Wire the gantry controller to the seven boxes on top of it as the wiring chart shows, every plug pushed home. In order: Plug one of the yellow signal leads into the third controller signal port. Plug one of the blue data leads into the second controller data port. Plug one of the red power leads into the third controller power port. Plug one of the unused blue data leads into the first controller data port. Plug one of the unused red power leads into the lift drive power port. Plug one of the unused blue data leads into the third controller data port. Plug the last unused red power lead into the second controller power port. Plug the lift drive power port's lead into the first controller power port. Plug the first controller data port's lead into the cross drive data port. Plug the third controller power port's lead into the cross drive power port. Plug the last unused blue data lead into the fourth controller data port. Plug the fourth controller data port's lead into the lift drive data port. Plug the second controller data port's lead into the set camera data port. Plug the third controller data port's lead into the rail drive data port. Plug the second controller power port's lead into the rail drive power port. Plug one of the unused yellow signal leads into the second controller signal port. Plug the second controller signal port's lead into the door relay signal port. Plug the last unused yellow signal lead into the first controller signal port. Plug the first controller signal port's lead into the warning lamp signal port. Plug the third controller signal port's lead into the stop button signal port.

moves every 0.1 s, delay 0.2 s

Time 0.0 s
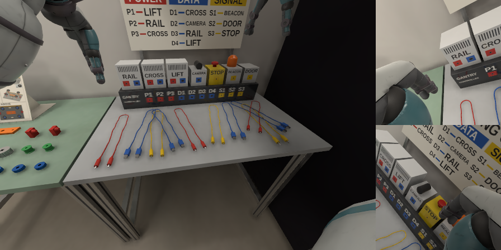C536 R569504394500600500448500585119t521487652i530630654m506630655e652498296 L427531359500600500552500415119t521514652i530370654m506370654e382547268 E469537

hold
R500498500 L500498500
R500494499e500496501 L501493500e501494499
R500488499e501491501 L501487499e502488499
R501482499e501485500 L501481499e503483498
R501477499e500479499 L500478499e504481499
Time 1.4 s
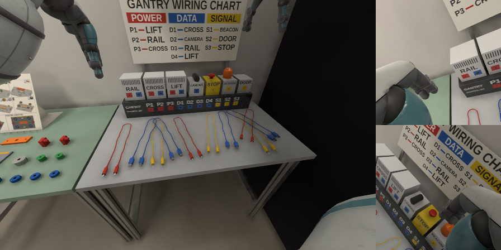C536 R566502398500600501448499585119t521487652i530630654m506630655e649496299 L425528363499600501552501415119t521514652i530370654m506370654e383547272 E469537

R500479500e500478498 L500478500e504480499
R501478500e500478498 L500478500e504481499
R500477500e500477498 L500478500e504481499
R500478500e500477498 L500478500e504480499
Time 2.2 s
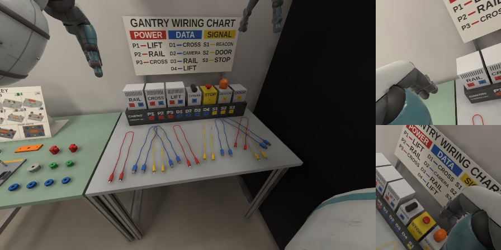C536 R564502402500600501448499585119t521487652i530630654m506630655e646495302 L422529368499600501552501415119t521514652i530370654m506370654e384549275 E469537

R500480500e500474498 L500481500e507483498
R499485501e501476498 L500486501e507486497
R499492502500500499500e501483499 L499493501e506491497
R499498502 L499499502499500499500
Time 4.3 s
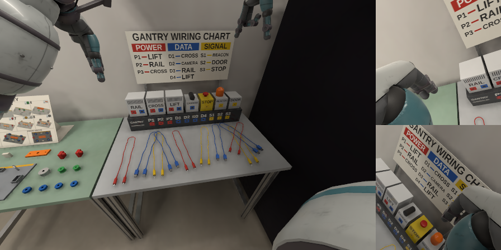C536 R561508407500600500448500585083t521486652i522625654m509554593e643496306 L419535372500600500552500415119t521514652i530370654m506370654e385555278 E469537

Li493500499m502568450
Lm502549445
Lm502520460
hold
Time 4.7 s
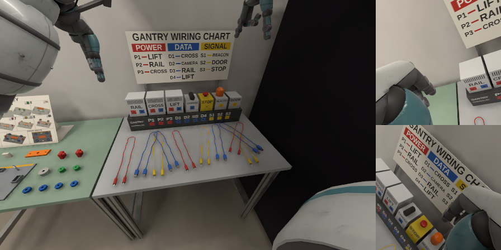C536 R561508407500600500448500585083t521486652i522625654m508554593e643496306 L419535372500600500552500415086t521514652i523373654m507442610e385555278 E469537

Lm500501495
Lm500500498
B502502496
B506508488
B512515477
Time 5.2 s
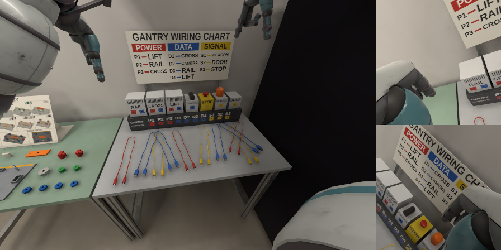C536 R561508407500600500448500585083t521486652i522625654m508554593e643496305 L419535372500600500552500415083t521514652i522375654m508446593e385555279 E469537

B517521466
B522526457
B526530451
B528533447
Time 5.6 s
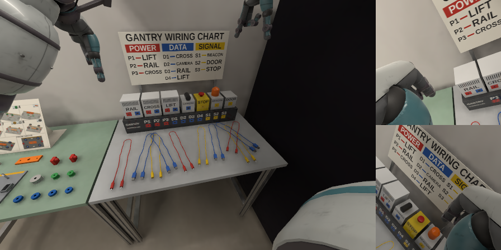C536 R561508407500600500448500585083t521486652i522625654m508554593e643496304 L419534372500600500552500415083t521514652i522375654m508446593e384555281 E469537

B529534445
B528533446
B527531449
B524528454
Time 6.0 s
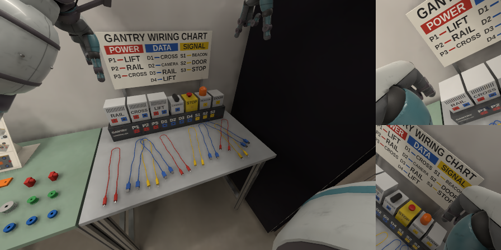C536 R561508407500600500448500585083t521486652i522625654m508554593e643496303 L420535372500600500552500415083t521514652i522375654m508446593e384555281 E469537

B520523462
B514517471
B509511482
hold
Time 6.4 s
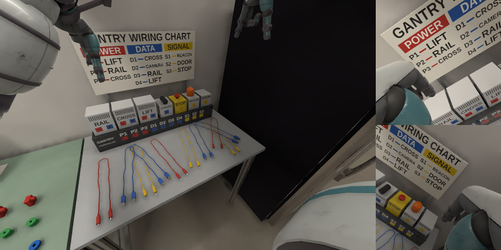C536 R561508407500600500448500585083t521486652i522625654m508554593e644496305 L420535372500600500552500415083t521514652i522375654m508446593e385555280 E469537

hold
hold
hold
hold
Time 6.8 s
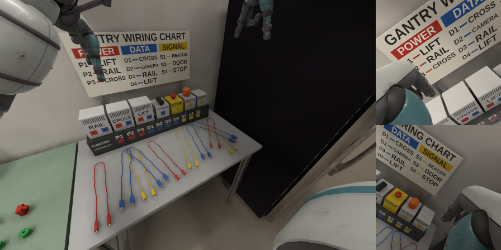C536 R561508407500600500448500585083t521486652i522625654m508554593e644496306 L419535372500600500552500415083t521514652i522375654m508446593e385555278 E469537

hold
E503500
E521500
E552500
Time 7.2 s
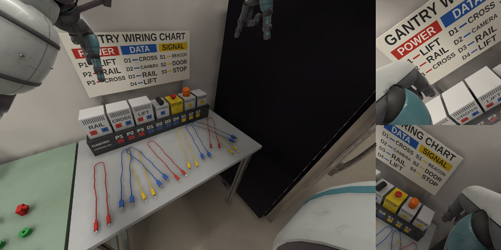C536 R561508407500600500448500585083t521486652i522625654m508554593e643496306 L419535372500600500552500415083t521514652i522375654m508446593e385555278 E469537

E583500
E602500
E599500
E575500
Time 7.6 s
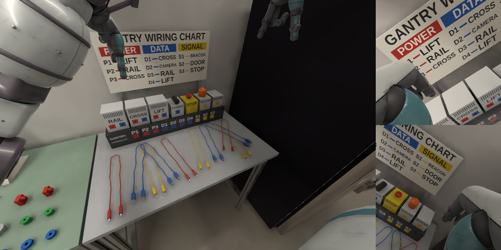C536 R590508395500600500463500593083t521486652i522625654m508554593e654496281 L444534384500600500538500407083t521514652i522375654m508446593e395555297 E478537

hold
hold
hold
hold
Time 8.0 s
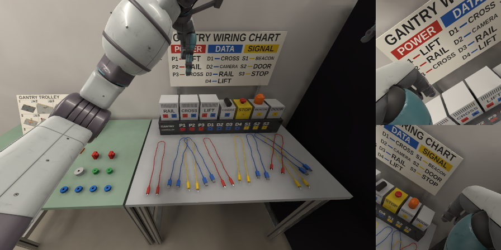C536 R643508353500600500498500600083t521486652i522625654m508554593e663496223 L504535394500600500502500400083t521514652i522375654m508446593e426555330 E499537

hold
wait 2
Re502505502
Re505512506
Re507518509
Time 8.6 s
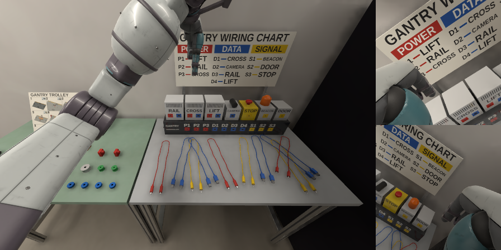C536 R645508351500600500499500600083t521486652i522625654m508554593e663496221 L506534394500600500501500400083t521514652i522375654m508446593e428555331 E500537

Re507520510
Re506519510
Re504515509
Re503512509
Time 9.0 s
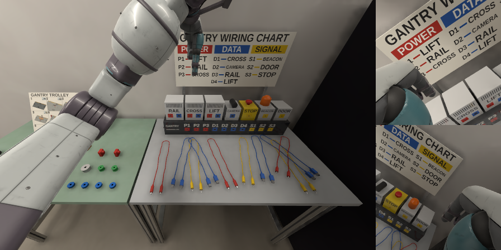C536 R645508351500600500499500600083t521486652i522625654m508554593e666505226 L506535394500600500501500400083t521514652i522375654m508446593e428555331 E500537

Re503513509
Re503513509
Re503512508
Re502510508
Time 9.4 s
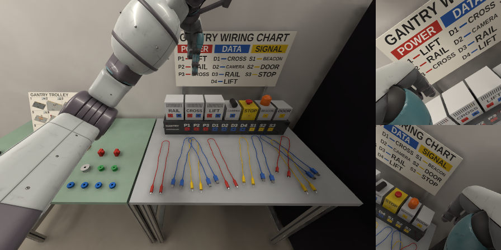C536 R645507351500600500499500600083t521486652i522625654m508554593e668510229 L506534393500600500501500400083t521514652i522375654m508446593e428555331 E500537

Re502510507
Re502511506
Re501508507
Re501509507
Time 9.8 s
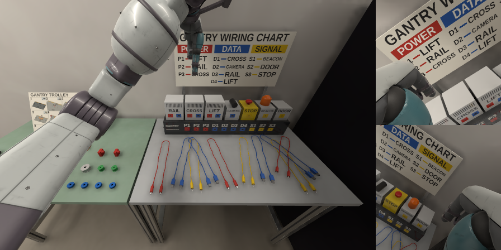C536 R645508351500600500499500600083t521486652i522625654m508554593e668515232 L506535394500600500501500400083t521514652i522375654m508446593e428555331 E500537

hold
Re501508506
hold
Re501510506
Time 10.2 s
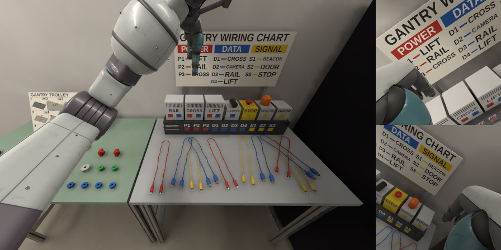C536 R645507351500600500499500600083t521486652i522625654m508554593e669518234 L506534394500600500501500400083t521514652i522375654m508446593e428555331 E500537

hold
Re500507508
Re500507508
Re500507507
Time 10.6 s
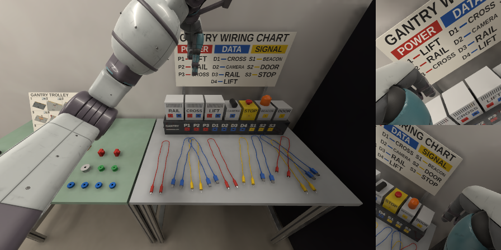C536 R645508351500600500499500600083t521486652i522625654m508554593e669521237 L506535394500600500501500400083t521514652i522375654m508446593e428555331 E500537

Re500506506
Re500507506
Re500507506
hold
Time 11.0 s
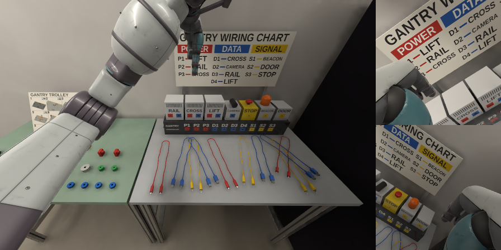C536 R645507351500600500499500600083t521486652i522625654m508554593e669523239 L506535394500600500501500400083t521514652i522375654m508446593e428555331 E500537

hold
hold
hold
R495507500500498501500t500501500i499498500 L494504495498501500500t500499500i499502500e490500498
R490517501500495503500t500504501i499495500 L486509488495503499500t500496501i499505500e479501496
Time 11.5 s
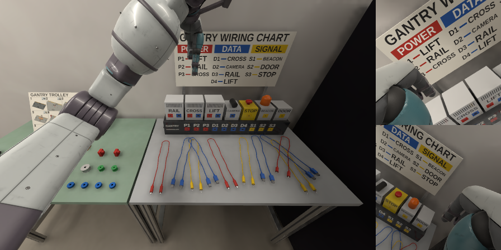C536 R645508351500600500499500600083t521486652i522625654m508554593e669525241 L506534394500600500501500400083t521514652i522375654m508446593e428555331 E500537

R483530501499491505500t500508501i500492500 L477516479492505499500t500492501i500508500e466504492
R476540500499488506500t500510501i500493499e505518489 L470522472489507498500t500490501i500507499e456505489
R473546500499485507500t500511500e505520487 L466525466487509498500t500489500e445498484
R473551499499484508500t500511500i500494499 L465527462486509498500t500489500i500506499e436489478
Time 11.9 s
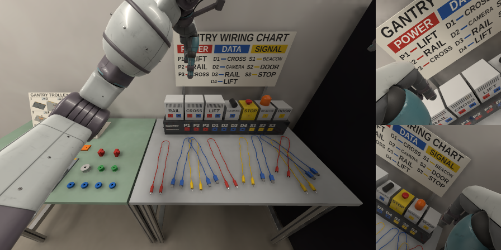C536 R639517351495600499490501599073t522492653i521616656m508554593e670530237 L499540387501600492496492400073t522508653i521384656m508446593e414557328 E500537

R472553501498484509500t500511500i500493500 L464526459487509499500t500489500i500507500e431479472
R470558502497484509500t500511500i500490496 L462528457487509499500t500489500i500510496e431476466
R467561504497483509500t500510497i501489490 L460528457488509499500t500490497i501511490e431473460
R464562505497482509500t501510491i502490486 L458528458489509498500t501490491i502510486e438480458
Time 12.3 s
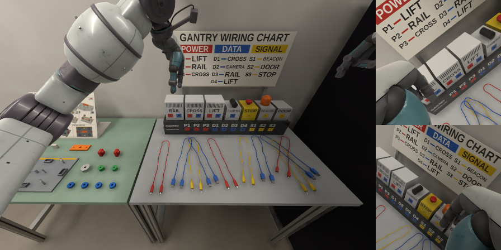C536 R627538351486599494467501595055t522506653i522608655m508554593e672536233 L485551370499597475483475405055t522494653i522392655m508446593e387550316 E500537

R464565503495482509500t502511484i503491485 L458531457490509498500t502489483i503509484e447501459
R465565501495482509500t502509483i502491490e498501512 L459531457492509498500t502491483i502509490e455515460
R465565502495482509500t501507488i501490494e496496519 L461532457494509498500t501493488i501510495e457519457
R465562505494482508500t500507495i501490499e494494529 L463532457496510498500t500493495i501510499
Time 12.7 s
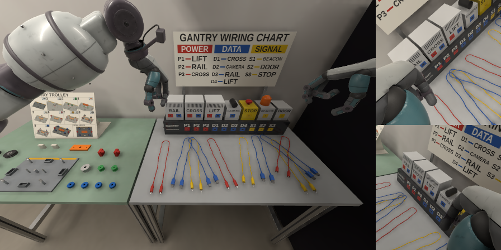C536 R612564352477596483444501583033t523520642i524593638m508554593e672539236 L468563351496593463470463412033t524480641i524407638m508446593e364548299 E500537

R465562506493482507500t500509499i501495500e490495540 L462531455497510498500t500491499i501505500
R465563507493483507500t500509500i500496500e487496545 L460530455497510498500t500491500i501504500
R465563505493484506500i500498500e484497548 L459530455498510497500t500493500i500502500
R465562503493485505500t500501500e481498549 L459530455499510497500t500499500
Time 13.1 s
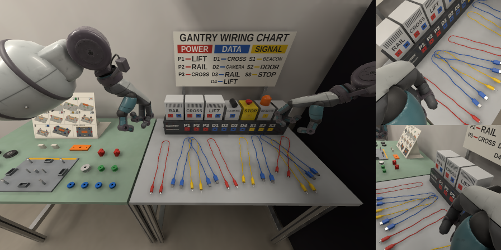C536 R599587352474592470426501568021t524528634i526583636m508554593e669537247 L454575335493591460459461418020t524472633i526417635m508446593e351553284 E500537

R465559501494486505500t500501500 L458530454501510496500t500499500
R466555501494487504500t500502500 L459528454502510495500t500499500
R470553499494488503500t501502499i501496499m500500499e475512546 L460527455502510494500t501498499i501504499m500500499
R475549498494489503500t500500499i500499500m500501500e474510543 L462526458503509493500t500500499i500501500m500500501
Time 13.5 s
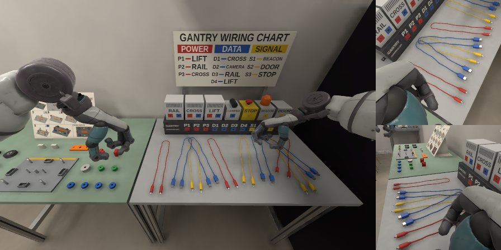C536 R582616353475585454412500547014t524533634i526581636m508554593e658539272 L435589314491592461444463426014t524466634i526419635m508446593e333552245 E500537

R481545495496490502500t500500499i500501500m500500501 L463526461504509492500t500499500m500500501
R485540492497491501500i500502500m500500501 L464525463504509492500i500498500m500500501
R490530491499493500500t500501500i500501500 L465524462505509491500i500499500e505465422
R494520492500495500500 L464525461506509489500e511468425
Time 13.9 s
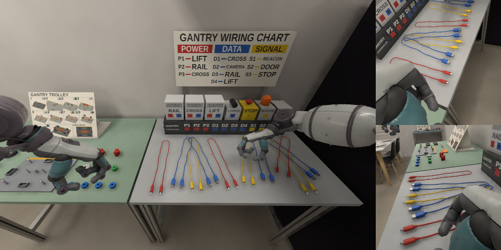C536 R573635351480580443405500532013t524535633i526581635m508554593e649544287 L420600296495594467431473433012t524465633i526420635m508446593e328538209 E500537

R498510495500497500500 L464525460506510488500e514473431
R499503498 L464524460505510488500e515479441
L468521467504508490500
L477515477502506493500
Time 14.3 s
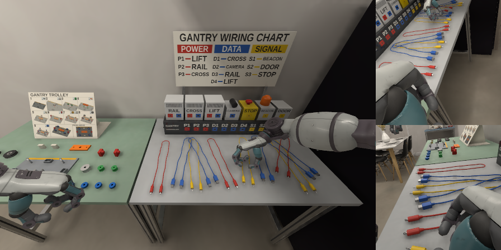C536 R570643348484580442403500526012t524535633i526581635m508554593e647546290 L407610282504596474420488441011t524464633i526419635m508446593e332529186 E500537

L487510487501504496500
L495505495
hold
L500500500
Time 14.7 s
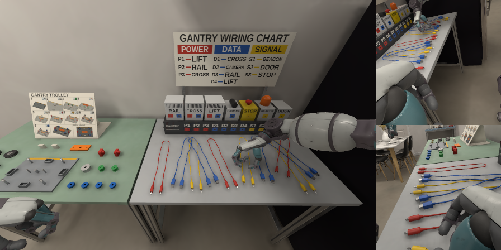C536 R570643348484580442403500526012t524535633i526581635m508554593e647547290 L397617271514597478415500448011t524464633i526419635m508446593e337526173 E500537

hold
R499500498
R498501493
R497503486
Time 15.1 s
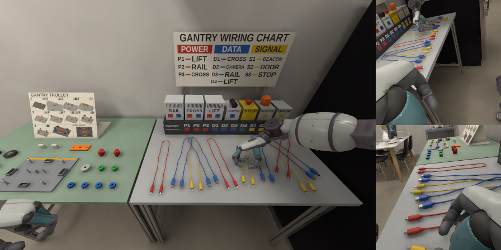C536 R570643348484580442403500526012t524535633i526581635m508554593e647547290 L397617271513597478414500448011t524464633i526419635m508446593e337525173 E500537

R496504478501500499500e508493490
R495508477e505491494
R494514485e500497500
R493517494
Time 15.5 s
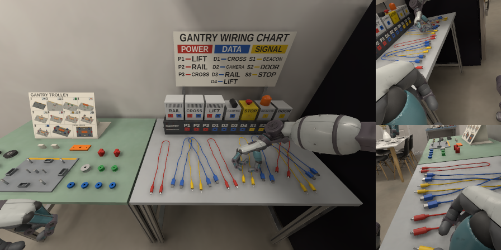C536 R569645341485580442403501526012t524535633i526581635m508554593e649544286 L397617271513597478414500448011t524464633i526419635m508446593e336525173 E500537

R490512501
R488507503
R488505504
R491506503
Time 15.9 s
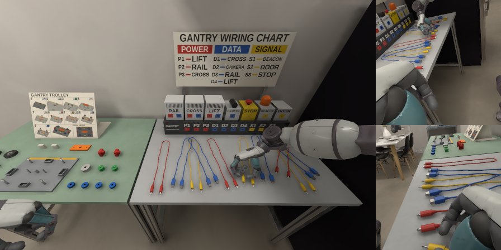C536 R566650339485580442403501526012t524535633i526581635m508554593e648546288 L397617271513597478414500448011t524464633i526419635m508446593e337525173 E500537

R496507501
R500505500
hold
R500501500
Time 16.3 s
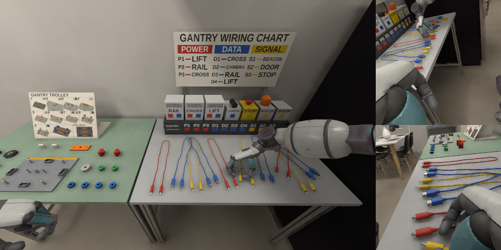C536 R563653340485580442403501526012t524535633i526581635m508554593e646547291 L397617271513597478414500448011t524464633i526419635m508446593e337525173 E500537

Rt500500501
hold
hold
hold
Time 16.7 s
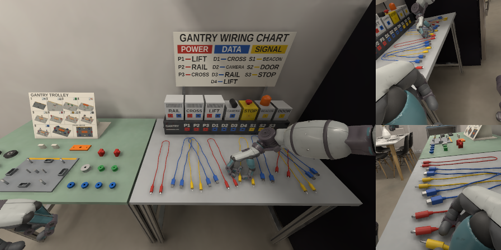C536 R562653340485580442403500526012t524535633i526581635m508554593e646547291 L397617271513597478414500448011t524464633i526419635m508446593e337525173 E500537

Rt499503500i500496500
Rt499504500i500495500
hold
Ri501495500
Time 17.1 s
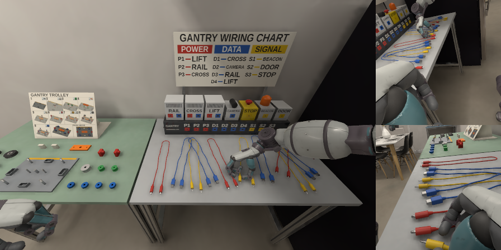C536 R562653340485580442403501526010t525536633i526580635m508554593e646547291 L397617271513597478414500448011t524464633i526419635m508446593e336525173 E500537

Ri501495500
Rt500502500i501495500
Rt499503500i500495500
Rt499504500i500495500
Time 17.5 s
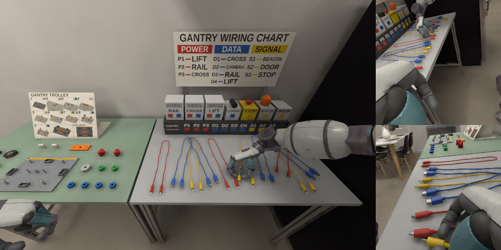C536 R562653340485580442403501526005t525539633i527574635m508554593e646547291 L397617271513597478414500448011t524464633i526419635m508446593e337525173 E500537

Rt499501500i500499500
Rt500507497i501493496m500500498
Rt501514493i503486492m500499496
Rt502519490i504482489
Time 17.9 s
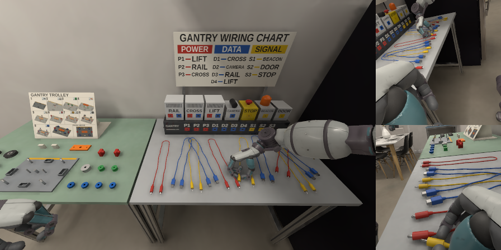C536 R562653340485580442403501526001t525541634i527571636m508554593e646547291 L397617271513597478414500448011t524464633i526419635m508446593e337525173 E500537

R500501499t502518491m500500496
Ri503483490m500500496
Rm500500496
R500502499m500500496
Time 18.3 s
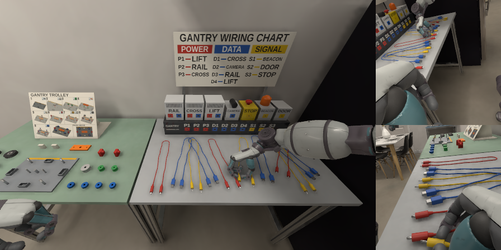C536 R562653340485580442403500526000t524542633i527569635m509554589e646547291 L397617271513597478414500448011t524464633i526419635m508446593e337525173 E500537

hold
R500501499t502518491i503482489m500500496
hold
Rm500500496
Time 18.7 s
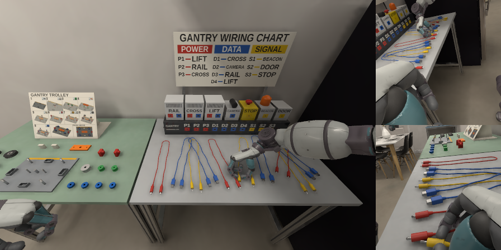C536 R562653340485580442403500526000t524543633i528570635m509554584e646547291 L397617271513597478414500448011t524464633i526419635m508446593e337525173 E500537

hold
hold
R500502499m500502499
hold
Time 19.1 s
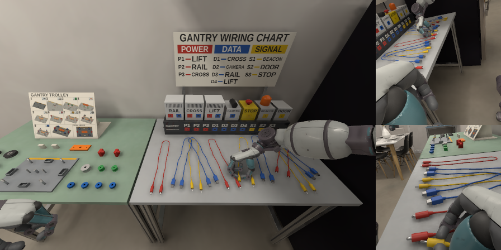C536 R562653340485580442403500526000t524543633i527569635m509554580e646547291 L397617271513597478414500448011t524464633i526419635m508446593e337525173 E500537

hold
R501497500
R501493500
R501488500t502517492i503483490m500500499
R501486499t502513494i503487493m500500498
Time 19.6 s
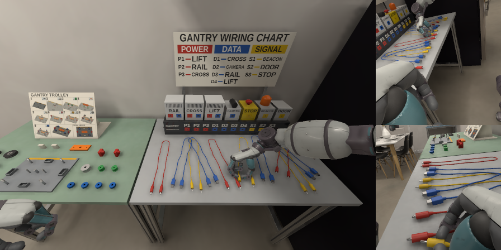C536 R563651340485580442403501526000t524543633i527569636m509556579e646546290 L397617271513597478414500448011t524464633i526419635m508446593e337525173 E500537

R502484501500504500500t501509496i501491495
R505483504500508500500
R511476508500516500500t501509496
R516469512500523500500m500500501
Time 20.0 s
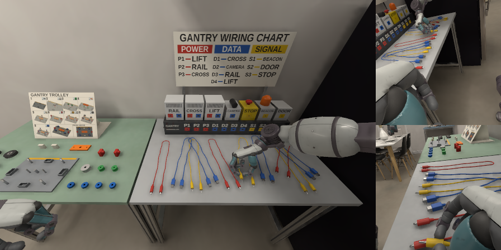C536 R564645341482580443405501531000t524543633i528569636m509556577e649543287 L397617271513597478414500448011t524464633i526419635m508446593e337525173 E500537

R522470513501527500500t502510496i502490495
R527475513501528500500t502512495i503488494
R530481514501528499500t502514494i503487493
R530485514502529499500t502515493i502485491
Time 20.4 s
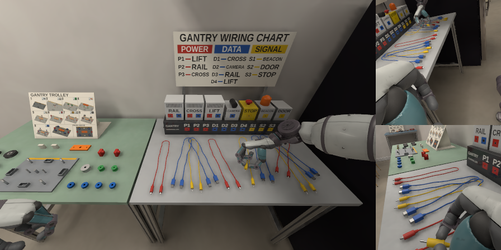C536 R570635346466581452419501559000t524542633i527569636m509556578e657539275 L397617271513597478414500448011t524464633i526419635m508446593e337525173 E500537

R531487514502529498500t502517491i501483489
R532488513502529498500t503519490i500482489
R530490513502528498500
R528493513501527497500i502482488
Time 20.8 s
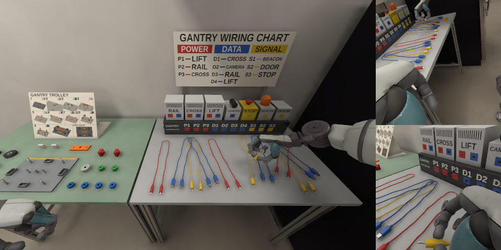C536 R584627354450582474455501589000t523543633i529569636m509556578e667536252 L397617271513597478414500448011t524464633i526419635m508446593e336525173 E500537

R525495513501524497500
R522496512501521497500
R521498510500519497500
R517498508500516498500
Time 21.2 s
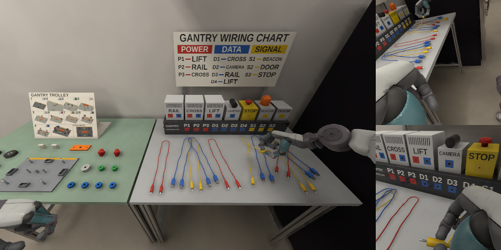C536 R594625360446584494489501599000t523543633i528569636m509556578e670534243 L397617271513597478414500448011t524464633i526419635m508446593e337525173 E500537

R513499506500512498500
R510500505500510498500
R510499505500509498500t503518491e489463515
R509499504500509498500t502514493i502486491e494480507
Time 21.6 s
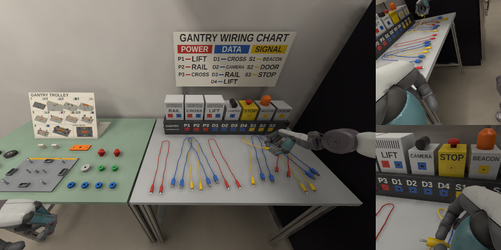C536 R600624363447585504509501600000t523543633i528569636m509556578e668524244 L397617271513597478414500448011t524464633i526419635m508446593e336525173 E500537

R509499504500509498500t502509496i502490494m500501499e504510492
R514500507499514498500i502490494m500500499e512538480
R522501511499521498500t502509496e512542479
R528501514499527498500m500500501
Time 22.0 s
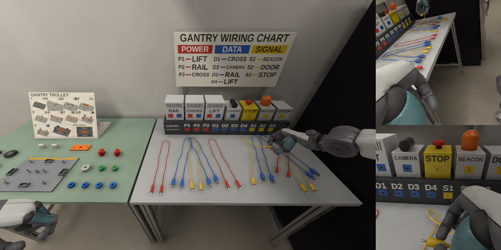C536 R604624365450586510521501598000t523543633i528569636m509556578e668521244 L397618271513597478414500448011t524464633i526419635m508446593e337526173 E500537

R527501515500529497500t501511495i501488493m500500501
R526502515500529497500t502513493i502487491
R526506515499529497500t502515492i502485490
R526508515498529497500t502517491i502483489
